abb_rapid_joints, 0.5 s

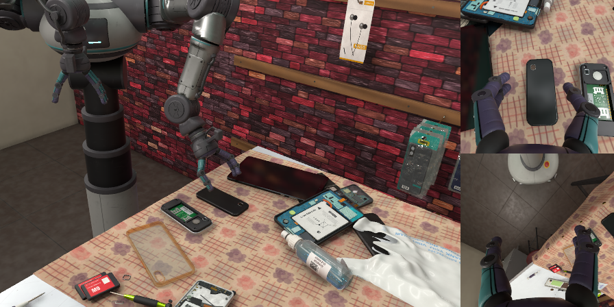R joints 137 -3 49 104 -39 -50 -21, 276 13 200, 0 0 -100, 0 100 0, 83, tips 0 -50 96, 8 49 97, -8 49 97. L joints 111 27 13 109 40 54 57, 370 305 55, 48 48 -73, 63 -77 -10, 64, tips 0 38 96, 8 -37 97, -8 -37 97. Torso joints 314. Camera 1132 229 530, -87 10 -48, 10 99 3
T_ROB_R: MoveAbsJ [137.3,-3.0,48.9,104.1,-39.3,-50.2,-21.1], vmax, fine, tool0;
T_ROB_R: g_MoveTo 83.2;
T_ROB_R: Set_thumb [0.0,-49.8,96.1];
T_ROB_R: Set_index [7.6,49.0,96.9];
T_ROB_R: Set_middle [-7.6,49.0,96.9];
T_ROB_L: MoveAbsJ [110.5,27.3,13.3,109.0,40.5,54.0,56.8], vmax, fine, tool0;
T_ROB_L: g_MoveTo 63.6;
T_ROB_L: Set_thumb [0.0,37.6,96.0];
T_ROB_L: Set_index [7.6,-37.3,96.7];
T_ROB_L: Set_middle [-7.6,-37.3,96.7];
Set_torso [313.6];

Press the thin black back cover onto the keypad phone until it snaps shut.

T_ROB_L: MoveAbsJ [103.3,25.6,15.0,101.5,39.6,53.4,58.3], vmax, fine, tool0;
T_ROB_L: g_MoveTo 64.1;
T_ROB_L: Set_thumb [0.0,38.2,96.4];
T_ROB_L: Set_index [7.6,-37.6,96.9];
T_ROB_L: Set_middle [-7.6,-37.6,96.9];
